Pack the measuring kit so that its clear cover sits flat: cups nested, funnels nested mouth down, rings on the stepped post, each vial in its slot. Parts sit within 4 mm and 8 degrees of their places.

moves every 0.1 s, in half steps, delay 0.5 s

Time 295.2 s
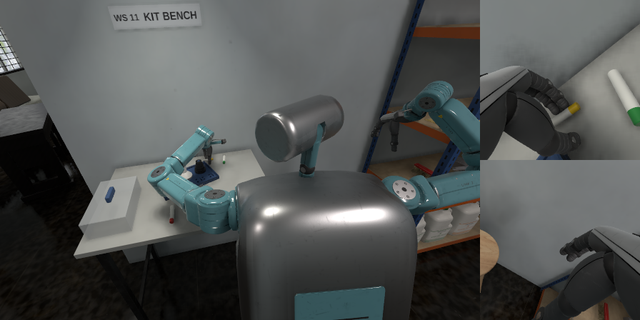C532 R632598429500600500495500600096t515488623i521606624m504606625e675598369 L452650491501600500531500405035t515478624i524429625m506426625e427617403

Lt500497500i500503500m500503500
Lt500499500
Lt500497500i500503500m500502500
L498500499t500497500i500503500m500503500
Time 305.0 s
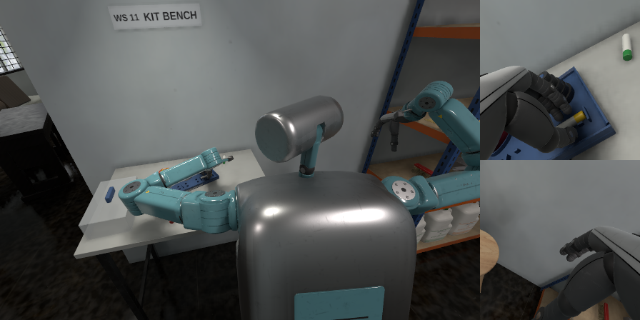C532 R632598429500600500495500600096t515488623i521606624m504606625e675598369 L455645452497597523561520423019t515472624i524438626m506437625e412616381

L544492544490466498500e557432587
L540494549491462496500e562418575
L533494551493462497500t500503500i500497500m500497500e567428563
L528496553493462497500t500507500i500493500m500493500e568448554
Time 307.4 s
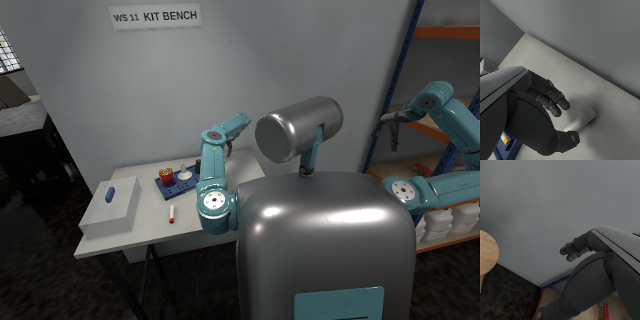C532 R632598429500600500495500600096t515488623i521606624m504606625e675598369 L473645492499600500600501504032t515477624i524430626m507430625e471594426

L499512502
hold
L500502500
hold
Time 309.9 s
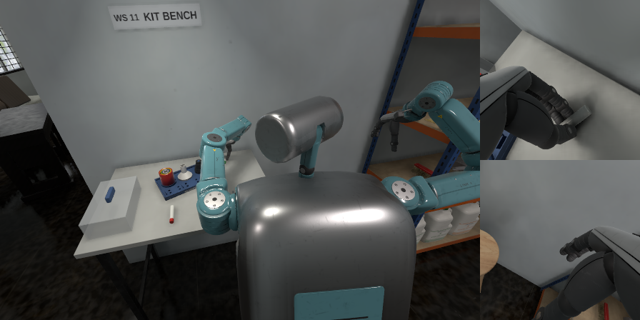C532 R632598429500600500495500600096t515488623i521606624m504606625e675598369 L473649492499600500600501504009t515468624i524444626m506443625e471597426

L500480500
L501474498
L500468496500502500500
L499468493500504500500
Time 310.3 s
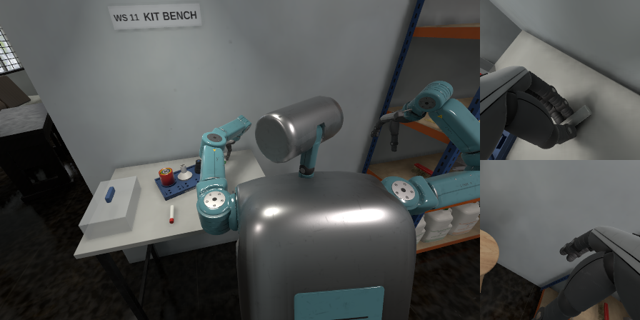C532 R632598429500600500495500600096t515488623i521606624m504606625e675598369 L473649492499600500600501504009t515468625i524445626m506443625e471597426

L499472487500508500500
L497476481500510500500
L497482477500512500500
L498486480500510500500
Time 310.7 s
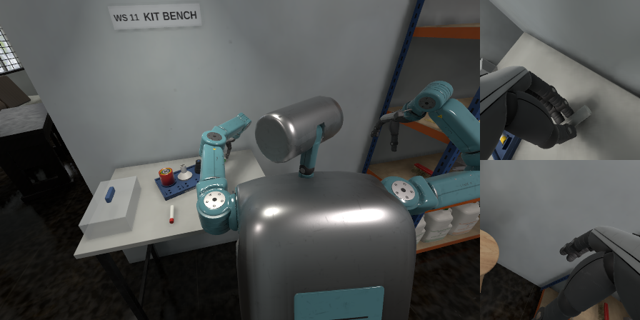C532 R632598429500600500495500600096t515488623i521606624m504606625e675598369 L473645492499600500600501504009t515468625i524445626m506443626e470594425

L499494487498506499500
L500498496
hold
hold
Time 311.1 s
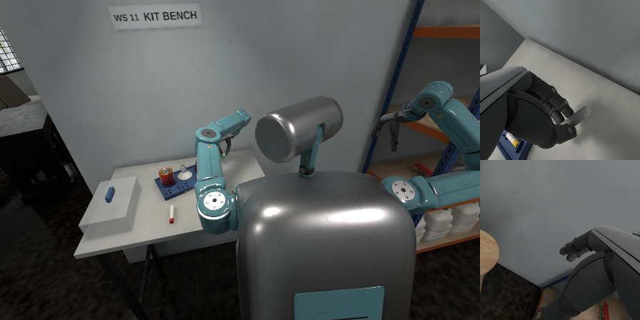C532 R632598429500600500495500600096t515488623i521606624m504606625e675598369 L473639489499600501600501497009t515468625i524445626m506443626e463590423

B495500500
B483500500
B470500500
B464500500
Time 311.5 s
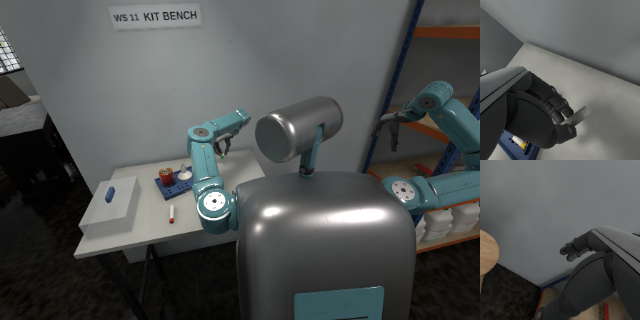C532 R632598429500600500495500600096t515488623i521606624m504606625e675598369 L473638486499600500600501493009t515468625i524445626m506443626e460589423

B469500500
B484500500
hold
hold
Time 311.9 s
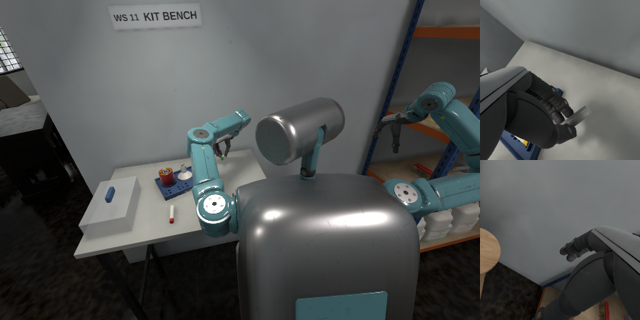C532 R633598422500600500495500600096t515488623i521606624m504606625e676598362 L473638480500600500600500493009t515468625i524445626m506443626e461589416

hold
hold
hold
hold
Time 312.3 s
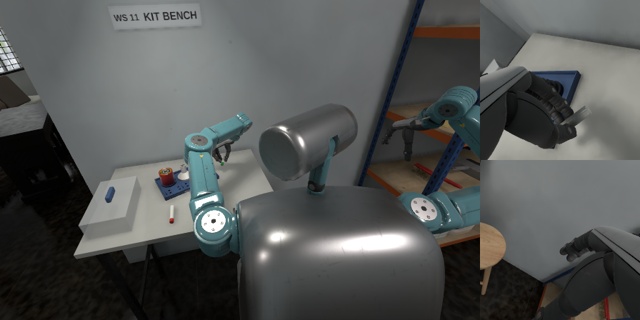C532 R633598413500600500495500600096t515488623i521606624m504606625e676598354 L474637471500600500600500493009t515468625i524445626m506443626e461589407

L497498492501504503500
L495496481500510504500e475484487
L490496468501518507500e461470479
L487496458501524509500e453462472
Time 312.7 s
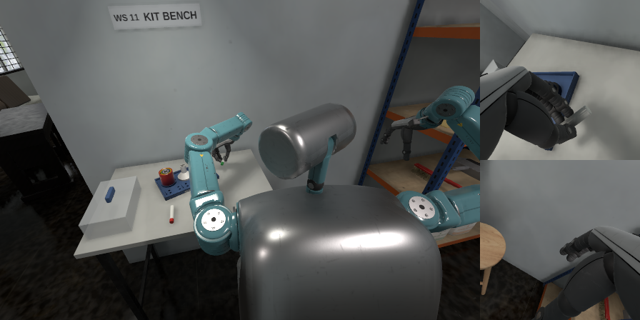C532 R633598414500600500495500600096t515488623i521606624m504606625e676598354 L473638472500600500600500493009t515468625i524445626m506443626e461589408

L483498447502528512500e447460465
L481498442503530514500
L474496442503532514500
L467496443503532514500
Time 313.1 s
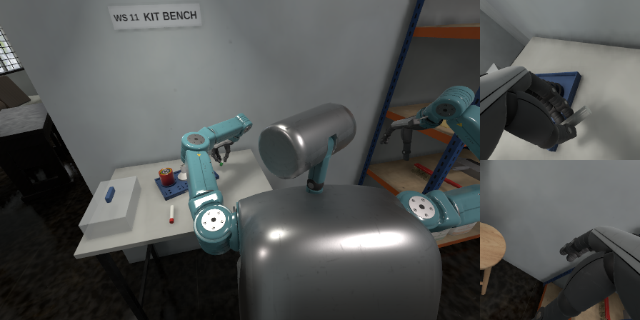C532 R633598414500600500495500600096t515488623i521606624m504606625e676598354 L472637468496600501599504486009t515468625i524445626m506443626e456586405

L459496448505530513500
L451498451507530514500e433494442
L443500455509532515500
L435502458510530513500
